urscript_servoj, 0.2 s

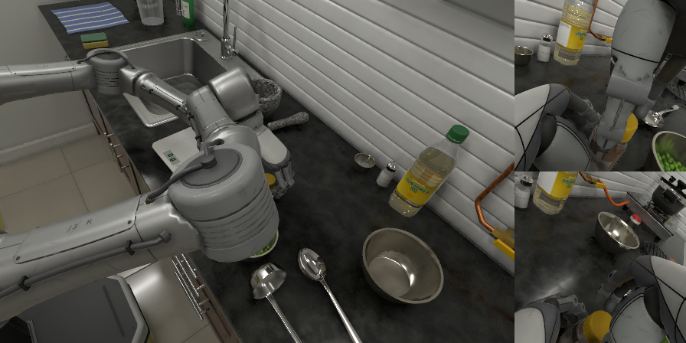R joints 104 50 -98 106 85 -101 146, 667 -206 102, 0 0 -100, 29 -96 0, 52, tips 13 17 134, 25 85 136, 7 85 135, -11 85 131. L joints 76 25 -70 83 96 -29 48, 660 -206 46, -44 -68 -59, -84 55 0, 49, tips 13 -18 134, 25 -83 135, 6 -83 135, -12 -84 131. Torso joints 580. Camera 317 -550 666, 44 50 -75, 81 -58 9
servoj([1.8080, 0.8684, -1.7029, 1.8427, 1.4861, -1.7635, 2.5437]) # right
rq_move(127) # right
set_thumb([0.013, 0.017, 0.134]) # right
set_index([0.025, 0.085, 0.136]) # right
set_middle([0.007, 0.085, 0.135]) # right
set_ring([-0.011, 0.085, 0.131]) # right
servoj([1.3300, 0.4426, -1.2240, 1.4550, 1.6699, -0.4980, 0.8335]) # left
rq_move(135) # left
set_thumb([0.013, -0.018, 0.134]) # left
set_index([0.025, -0.083, 0.135]) # left
set_middle([0.006, -0.083, 0.135]) # left
set_ring([-0.012, -0.084, 0.131]) # left
set_torso([0.580])

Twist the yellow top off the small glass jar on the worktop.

servoj([1.8085, 0.8739, -1.7019, 1.8563, 1.4876, -1.7657, 2.5516]) # right
rq_move(160) # right
set_thumb([0.014, 0.025, 0.134]) # right
set_index([0.025, 0.076, 0.136]) # right
set_middle([0.007, 0.077, 0.135]) # right
set_ring([-0.011, 0.077, 0.131]) # right
servoj([1.3322, 0.4421, -1.2266, 1.4586, 1.6644, -0.4954, 0.8424]) # left
rq_move(156) # left
set_thumb([0.014, -0.022, 0.134]) # left
set_index([0.025, -0.078, 0.135]) # left
set_middle([0.006, -0.078, 0.135]) # left
set_ring([-0.011, -0.079, 0.131]) # left
